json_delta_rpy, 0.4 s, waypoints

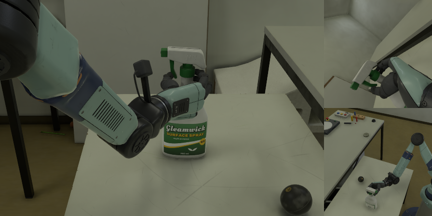R 556 -141 927, 72 70 0, 70 -72 -4, 41, tips 13 18 124, 23 75 125, 6 73 125, -10 40 58, -21 39 53. Camera -34 -636 1268, 64 60 -48, 69 -72 1

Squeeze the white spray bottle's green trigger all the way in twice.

{"arm": {"position": {"x": -0.4, "y": 0.5, "z": -0.2}, "rotation": {"roll": -0.4, "pitch": 0.4, "yaw": 0.5}, "grip": 0.47, "thumb": {"thumb_x": -0.1, "thumb_y": -3.2, "thumb_z": 0.0}, "index": {"index_x": 0.0, "index_y": 3.5, "index_z": 0.2}, "middle": {"middle_x": 0.1, "middle_y": 3.4, "middle_z": 0.1}, "ring": {"ring_x": 0.0, "ring_y": 0.3, "ring_z": 0.0}, "little": {"little_x": 0.5, "little_y": -0.1, "little_z": 0.1}}}
